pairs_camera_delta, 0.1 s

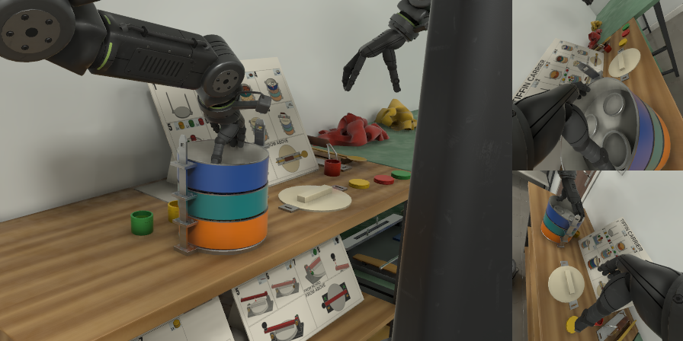R 236 -170 1158, -3 95 30, -100 -4 1, 81, tips 13 -10 103, 18 89 104, 3 89 105, -11 90 102, -24 88 86. L -48 -16 972, -11 93 34, -20 32 -93, 81, tips 3 24 93, 17 -110 89, 3 -111 91, -10 -110 88, -26 -105 69. Base. Camera 414, 3 -95 -29

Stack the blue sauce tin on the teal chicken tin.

R: position x=+0 y=+0 z=+0 | L: position x=-1 y=+7 z=+2 rotation rx=+0.0 ry=-0.1 rz=+0.3 thumb thumb_x=+7 thumb_y=+25 thumb_z=-28 index index_x=+6 index_y=-14 index_z=-14 middle middle_x=+1 middle_y=-2 middle_z=-1 ring ring_x=-8 ring_y=-14 ring_z=-13 little little_x=+0 little_y=+0 little_z=+0 | base forward=+0 left=+0 turn_left=+0.0
